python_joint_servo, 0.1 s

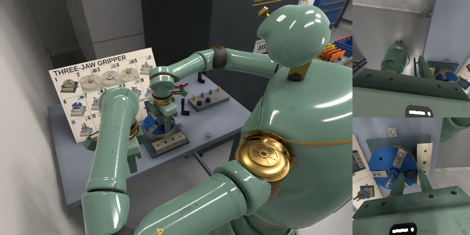R joints 98 -3 -85 80 -132 116 151, 465 83 90, 0 0 -100, -96 29 0, 36. L joints 100 71 -70 124 151 -135 -19, 400 322 169, -1 1 -100, 83 -56 -1, 38. Torso joints 260. Base. Camera 77 567 685, 42 -62 -67, -83 -56 0
right.servo_j([1.718, -0.045, -1.486, 1.400, -2.301, 2.020, 2.630])
right.gripper.move(0.036)
left.servo_j([1.741, 1.239, -1.228, 2.163, 2.627, -2.349, -0.338])
left.gripper.move(0.038)
torso.move(0.260)
base.move(0.000, 0.000, 0.000)

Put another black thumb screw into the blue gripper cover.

right.servo_j([1.802, -0.023, -1.459, 1.417, -2.257, 2.082, 2.599])
left.servo_j([1.742, 1.238, -1.228, 2.163, 2.628, -2.350, -0.337])
